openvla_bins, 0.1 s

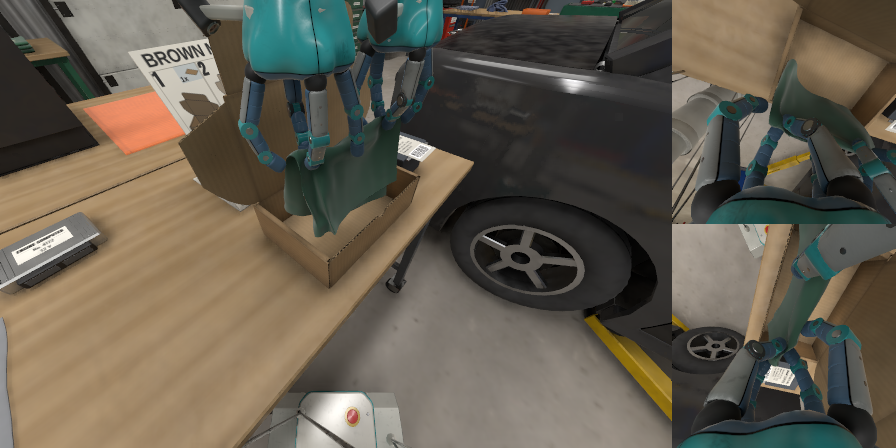R 65 -140 296, 0 67 74, -39 -68 61, 0, tips 0 -6 124, 32 0 124, 0 8 123, -31 0 123. L -29 -75 236, 0 67 74, -40 -68 61, 0, tips 0 4 124, 32 0 124, 0 -9 124, -57 0 129. Base. Head 0 48. Camera 1146, 0 -67 -74

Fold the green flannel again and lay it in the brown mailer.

133 128 139 127 125 125 0 128 128 128 128 128 128 128 128 128 128 128 128 135 130 139 128 125 125 0 128 128 128 128 128 128 128 128 128 128 128 128 128 128 128 128 128
